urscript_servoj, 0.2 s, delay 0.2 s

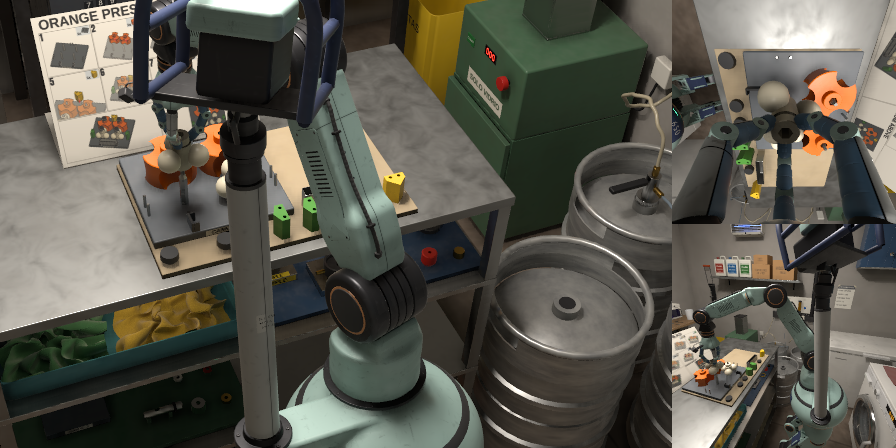R joints -18 20 86 -3 66 49, 492 156 194, 0 0 -100, 87 -50 0, 24, tips 0 -18 146, 18 11 146, -17 11 146. Torso joints 279. Base. Camera -1016 544 1444, 66 -31 -69, -39 -92 4
servoj([-0.3123, 0.3535, 1.5020, -0.0467, 1.1555, 0.8527])
rq_move(212)
set_thumb([0.000, -0.018, 0.146])
set_index([0.018, 0.011, 0.146])
set_middle([-0.017, 0.011, 0.146])
set_torso([0.279])
set_base([0.000, 0.000, 0.0000])

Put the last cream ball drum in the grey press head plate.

servoj([-0.3185, 0.3656, 1.5266, -0.0573, 1.1228, 0.8735])
rq_move(239)
set_thumb([0.000, -0.006, 0.141])
set_index([0.003, 0.002, 0.138])
set_middle([-0.001, 0.001, 0.137])
